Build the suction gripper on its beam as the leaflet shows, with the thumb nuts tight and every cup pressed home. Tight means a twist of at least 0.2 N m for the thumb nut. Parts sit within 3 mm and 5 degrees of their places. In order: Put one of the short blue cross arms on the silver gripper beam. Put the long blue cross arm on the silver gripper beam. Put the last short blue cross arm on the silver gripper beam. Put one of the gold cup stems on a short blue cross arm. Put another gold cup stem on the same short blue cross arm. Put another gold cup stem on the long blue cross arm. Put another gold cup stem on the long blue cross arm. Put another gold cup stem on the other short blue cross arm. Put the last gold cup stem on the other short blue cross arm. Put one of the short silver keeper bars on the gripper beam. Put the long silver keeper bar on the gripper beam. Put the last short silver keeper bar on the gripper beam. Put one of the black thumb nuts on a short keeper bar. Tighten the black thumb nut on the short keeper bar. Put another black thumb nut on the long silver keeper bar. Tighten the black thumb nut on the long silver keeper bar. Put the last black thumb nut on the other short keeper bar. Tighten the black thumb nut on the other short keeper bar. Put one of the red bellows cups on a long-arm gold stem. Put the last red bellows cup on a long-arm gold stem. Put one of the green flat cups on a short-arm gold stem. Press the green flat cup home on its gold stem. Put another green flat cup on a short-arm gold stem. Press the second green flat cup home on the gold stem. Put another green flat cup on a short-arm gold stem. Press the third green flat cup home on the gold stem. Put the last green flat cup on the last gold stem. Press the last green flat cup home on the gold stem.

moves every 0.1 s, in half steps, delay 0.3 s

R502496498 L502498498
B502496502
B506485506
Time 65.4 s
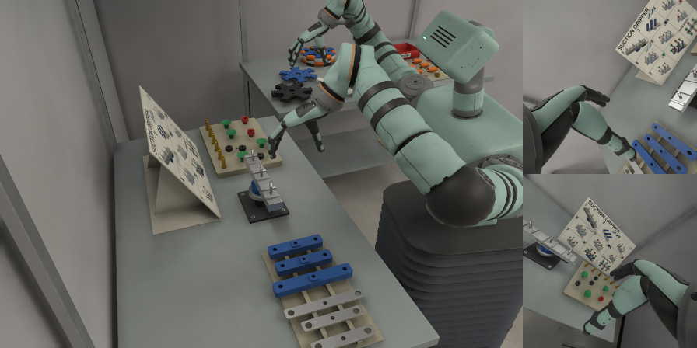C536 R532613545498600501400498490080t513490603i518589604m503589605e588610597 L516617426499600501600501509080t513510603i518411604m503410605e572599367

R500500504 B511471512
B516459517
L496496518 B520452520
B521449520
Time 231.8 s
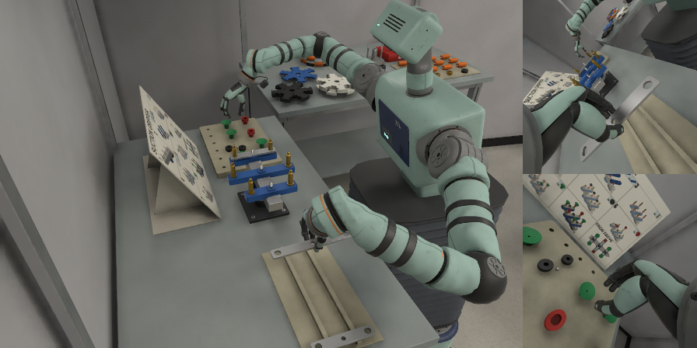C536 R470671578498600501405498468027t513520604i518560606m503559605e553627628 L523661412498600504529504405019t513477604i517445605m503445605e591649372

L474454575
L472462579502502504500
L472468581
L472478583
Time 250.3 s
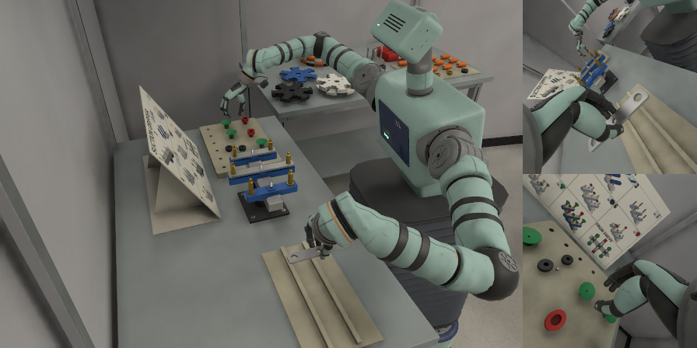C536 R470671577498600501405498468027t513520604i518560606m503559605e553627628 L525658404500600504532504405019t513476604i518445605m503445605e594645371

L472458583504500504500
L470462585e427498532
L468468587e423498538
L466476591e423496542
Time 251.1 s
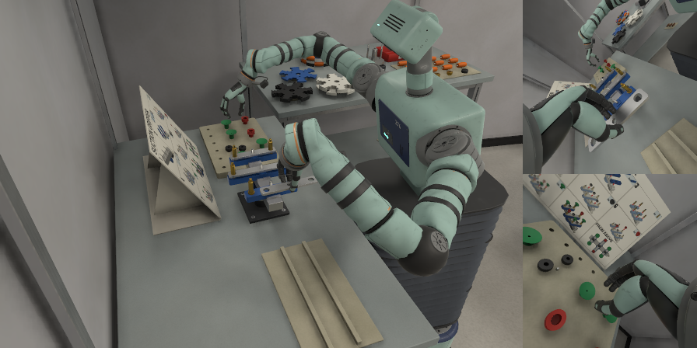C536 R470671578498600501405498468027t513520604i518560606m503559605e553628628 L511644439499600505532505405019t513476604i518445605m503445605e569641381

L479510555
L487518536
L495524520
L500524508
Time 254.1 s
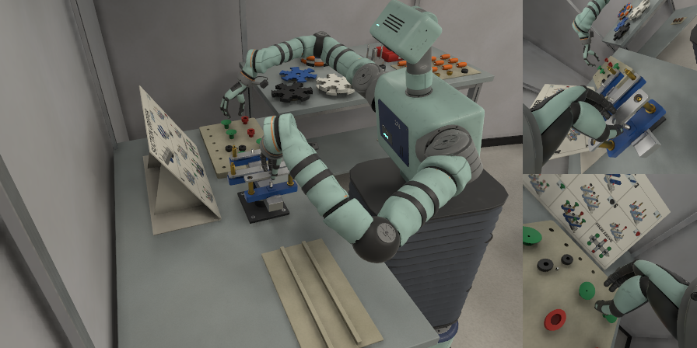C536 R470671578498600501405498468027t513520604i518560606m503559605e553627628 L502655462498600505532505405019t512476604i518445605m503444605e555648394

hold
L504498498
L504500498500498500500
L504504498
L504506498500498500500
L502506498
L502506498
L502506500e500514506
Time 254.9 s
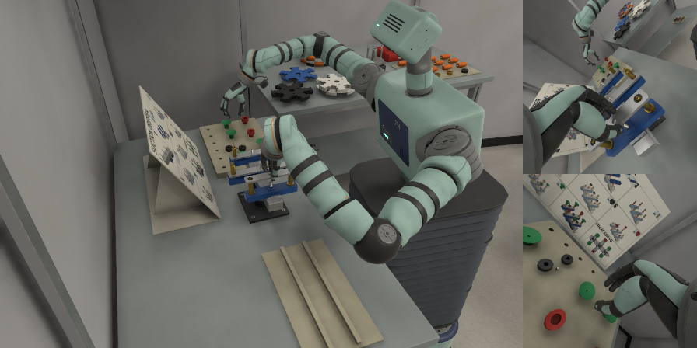C536 R470671578498600501405498468027t513520604i518560606m503559605e553627628 L502656462498600505532505406019t512476604i518445605m503444605e555649394

L504506500e500514506
hold
L504500498
L502500498
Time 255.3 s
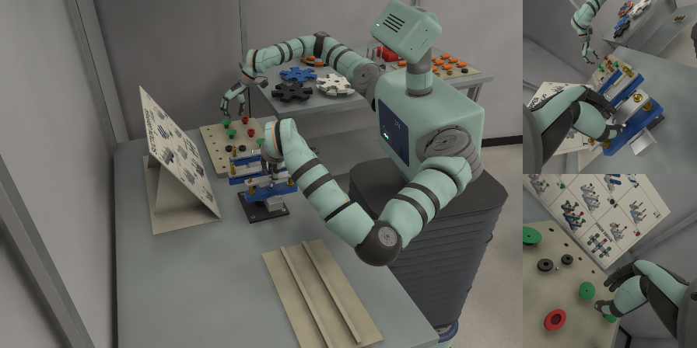C536 R470671578497600501405498468027t513520604i518560606m503559605e553627628 L502658462498600505533505406019t512476604i518445605m503444605e556651394

hold
hold
hold
L502498500500498502500t502486496
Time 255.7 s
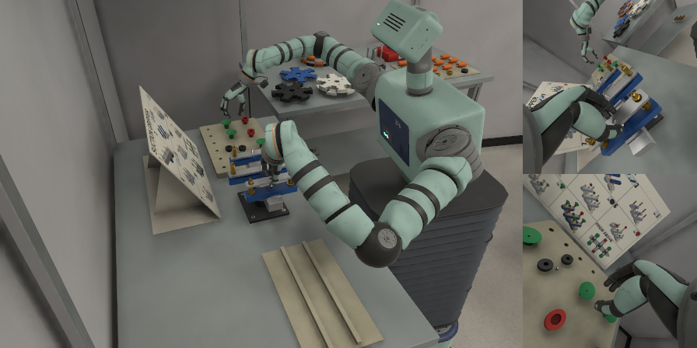C536 R470671578498600501405498468027t513520604i518560606m503559605e553627628 L502659462498600505533505406019t512476604i518445605m503444605e556651394

L502500498
L502504498
L502506500
L502508500
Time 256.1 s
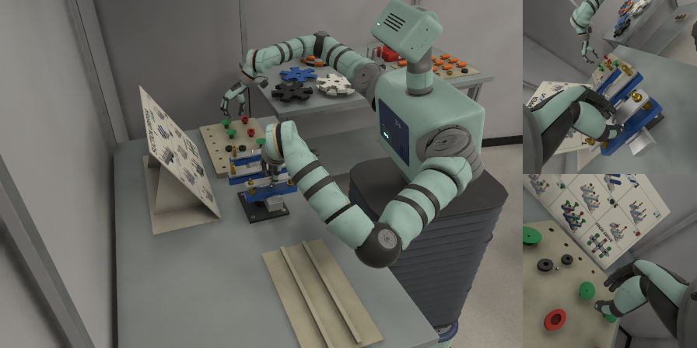C536 R470671578498600501405498468027t513520604i518560606m503559605e553627628 L502659462498600505534505406019t512476604i518445605m503444605e556652394

L502508498
L504508498
L504506498
L504504498
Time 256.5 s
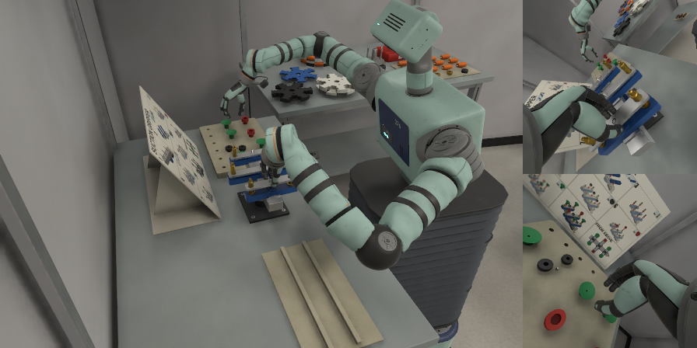C536 R470671578498600501405498468027t513520604i518560606m503559605e553627628 L502662462498600505534505406019t512476604i518445605m503444605e556653394

hold
L502500500
L502498500
hold
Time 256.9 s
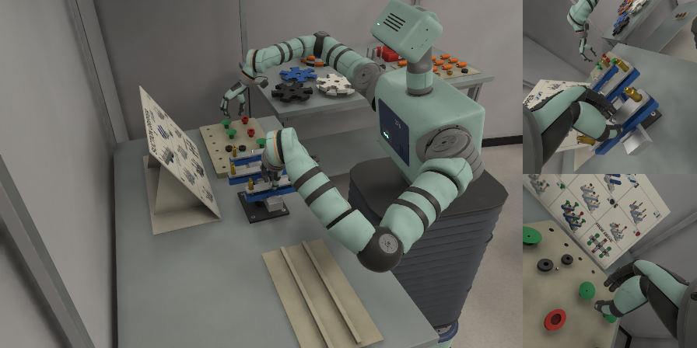C536 R470671578498600501405498468027t513520604i518560606m503559605e553627628 L502664462498600505534505406019t512476604i518445605m503444605e557654394

hold
Lt501489497i499507498m500504498
Lt500496499i500502499m500501499
Lt500501500i500499500m500499500
Lt500501500i500499500m500499500
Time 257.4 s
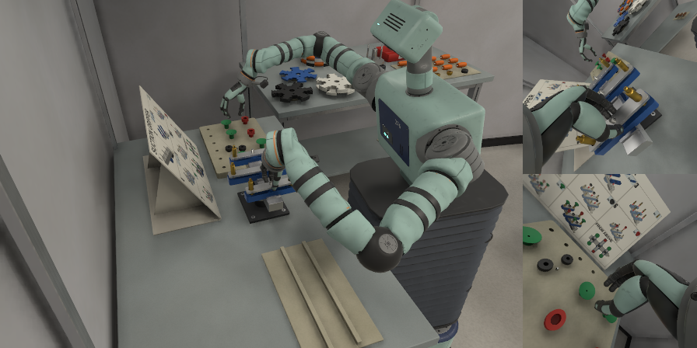C536 R470671578498600501405498468027t513520604i518560606m503559605e553627628 L502664462498600504534505406019t512477604i518445605m503444605e557655394

Lt500502500i500498500m500498500
Lt500502500i500498500m500497500
Lt500505500i500495500m500495500
Lt501506500i500494500m500495500
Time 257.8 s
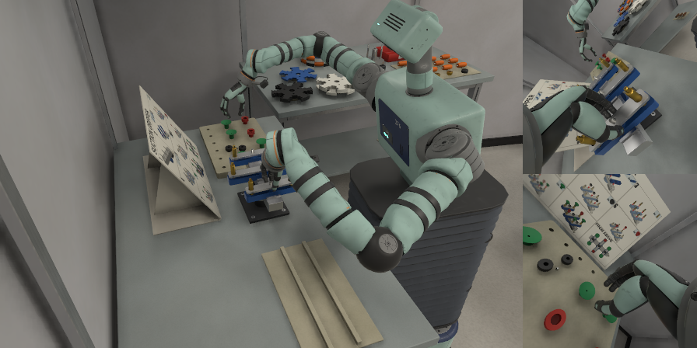C536 R470671578498600501405498468027t513520604i518560606m503559605e553627628 L502664462498600505534505406023t512479604i518443605m503443605e557655394

hold
hold
hold
hold
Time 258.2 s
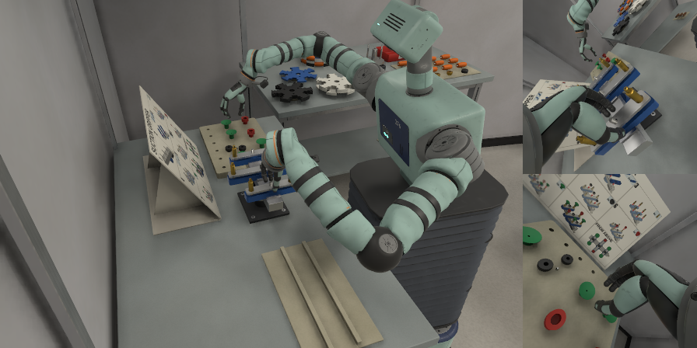C536 R470671578498600501405498468027t513520604i518560606m503559605e553627628 L502664462498600505534505406033t512483604i518438605m503438605e557655394

hold
L502490498
L502480498
L502464498
L502450498
L504438496
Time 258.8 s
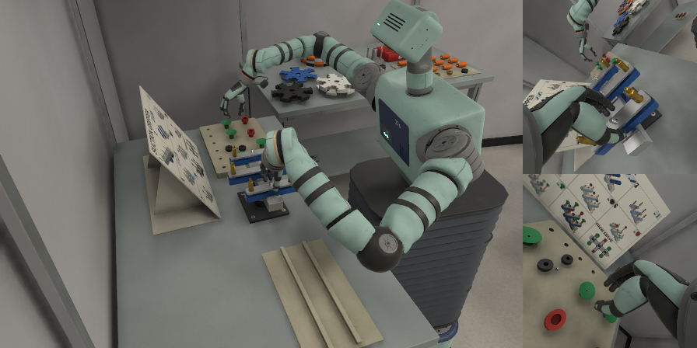C536 R470671578498600501405498468027t513520604i518560606m503559605e553627628 L502663462498600505534505406036t513485604i518437605m503437605e557654394

L508434490
L519452463e512474482
L530472435498500500500e535490465
L538492415498502498500
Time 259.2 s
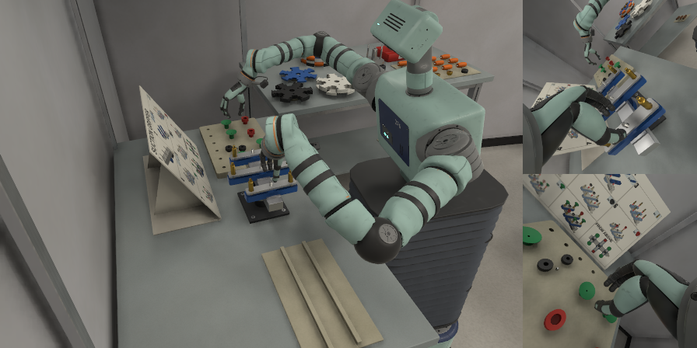C536 R470671578498600501405498468027t513520604i518560606m503559605e553627628 L502653462498600504534505406036t513485604i518436605m503437605e555647393

L542502409
L544508407498502498500
L544508407
L542508407498502498500
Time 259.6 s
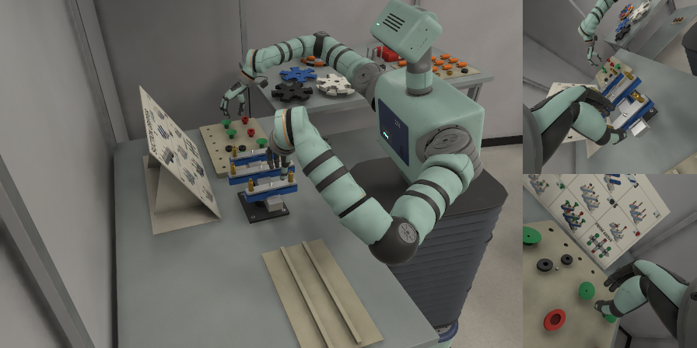C536 R470671578497600501405498468027t513520604i518560606m503559605e553627628 L508647449498600504533504406036t513485604i518436605m503437605e562642386

L542510407496502496500e567498470
L540514413e561500476
L538520419498502498500e560500480
L532524425e552504485
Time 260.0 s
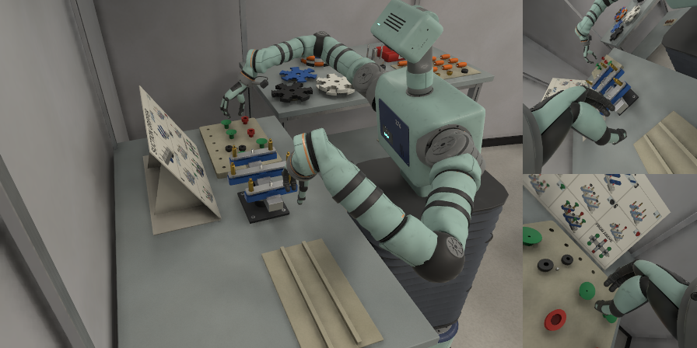C536 R470671578498600501405498468027t513520604i518560606m503559605e553627628 L518649426498600503532503405036t513485604i518436605m503437605e583642374

L526524433498500498500
L523526443
L519522453
L513516468
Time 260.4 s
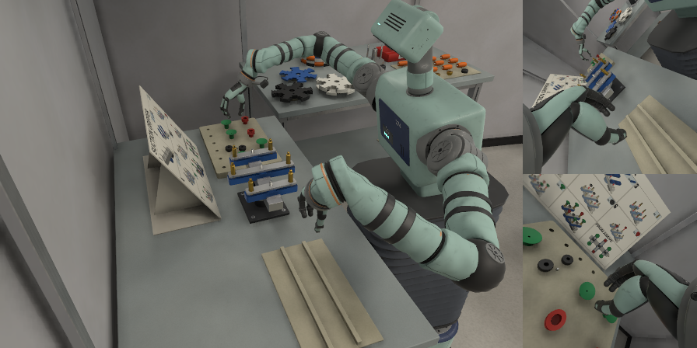C536 R470671578498600501405498468027t513520604i518560606m503559605e553628628 L525654409499600502531502405036t513485604i518436605m503437605e595643371

L507508480
L504502492
hold
hold
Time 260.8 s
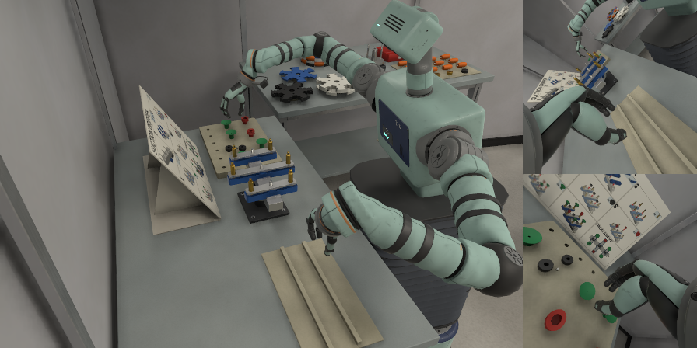C536 R470671578497600501405498468027t513520604i518560606m503559605e553627628 L528658400500600502531502405036t513485604i518436605m503437605e600643370

hold
hold
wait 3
R502498498500498500500t500495500i500504499m500505500
R502498496500494500500t500494500
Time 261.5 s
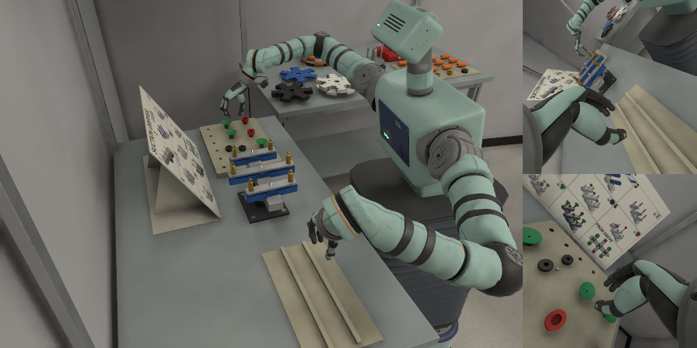C536 R470671578498600501405498468027t513520604i518560606m503559605e553627628 L528658399500600501531501405036t513485604i518436605m503437605e600643370

R500498492500490500500i500504500
R500500490500486500500
R498500486500480500500t500499500
R497500480500474502500
R499502474500470502500
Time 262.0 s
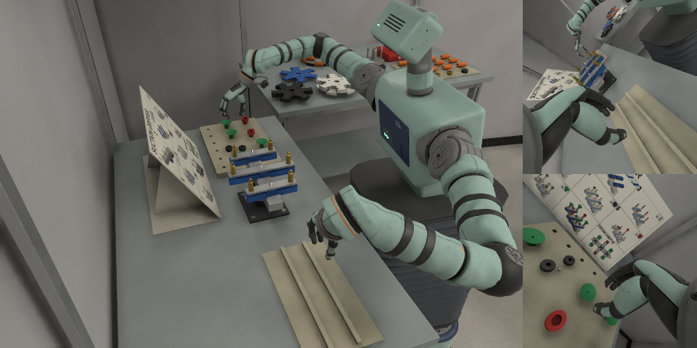C536 R470671576498600501407498463037t513514604i518564605m503564605e552629627 L528658399500600501531501405036t513485604i518436605m503437605e600643370

R499504472500468500500
R497504472500466500500
R497502472498466500500
R497502472498466500500
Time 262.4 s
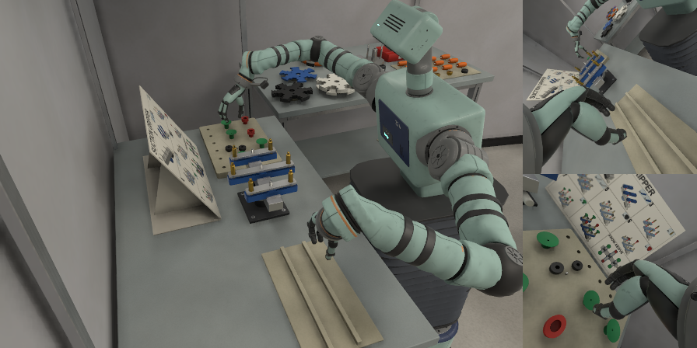C536 R469672572497600501415498447038t512514604i518565605m503564605e550632626 L528658399500600501531501405036t513485604i518436605m503437605e600643370

R497502472500466500500
R497502472500466500500
R497502470500466500500
R499504472500466500500
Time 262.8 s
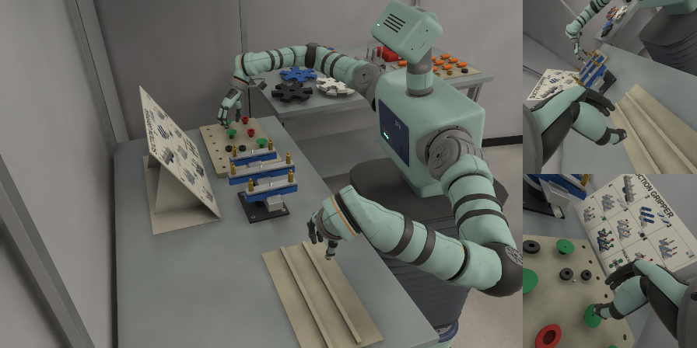C536 R467673565497600499432498427038t512514604i518565605m503564605e544637623 L528658399500600501531501405036t513485604i518436605m503437605e600643370

R499504474500466500500
R499504476500466502500
R499504480500468502500
R500504486500472500500
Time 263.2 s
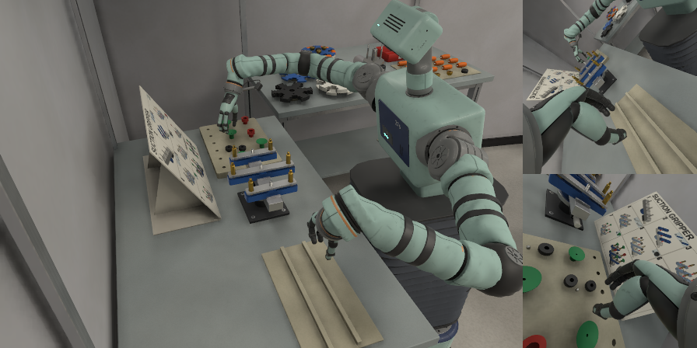C536 R466675557498600499456498410038t512514604i518565605m503564605e537643617 L528658399500600501531501405036t513485604i518436605m503437605e600643370

R500506490500476500500
R500516488500486500500
R500528484
R502530490
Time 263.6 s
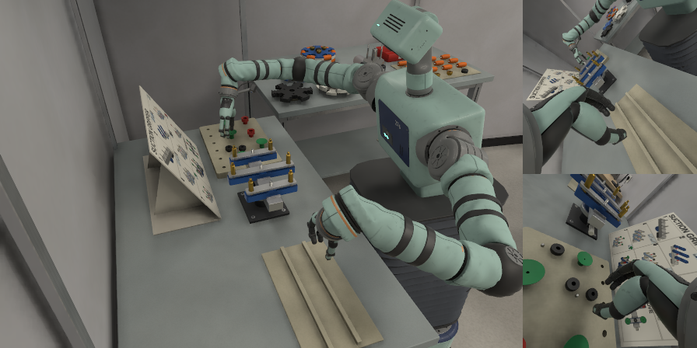C536 R465676552498600498477498403038t512514604i518565605m503564605e533645613 L528658399500600501531501405036t513485604i518436605m503437605e600643370

R504526498
R502522500
R502520500
R502516500
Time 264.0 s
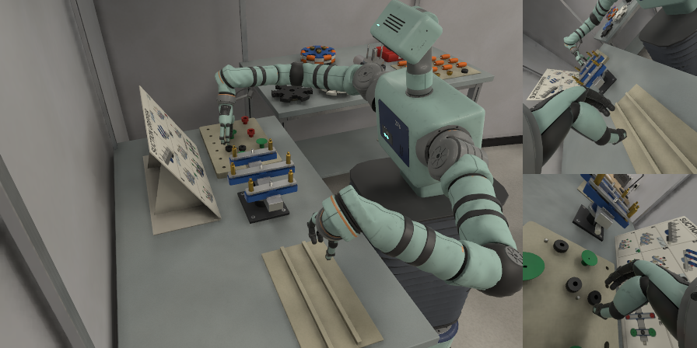C536 R465683549498600498483498402038t512514604i518565605m503564605e531650610 L528658399500600501531501405036t513485604i518436605m503437605e600643370

R502512500 L502498502
R502506500
hold
hold
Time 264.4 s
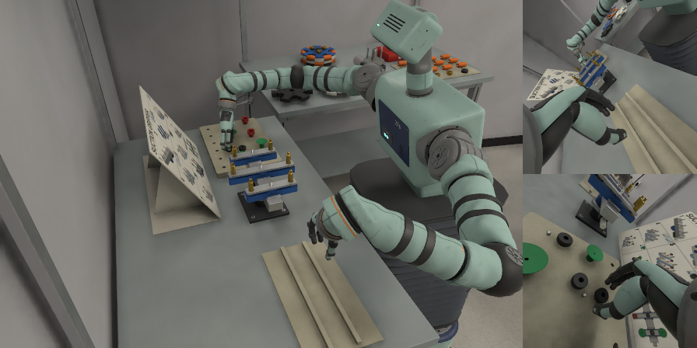C536 R465687549498600498483498402038t512514604i518565605m503564605e532652610 L528658399500600501532501405036t513485604i518436605m503437605e600643370

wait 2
R502498502
R502502502
R502504502
R500502500
hold
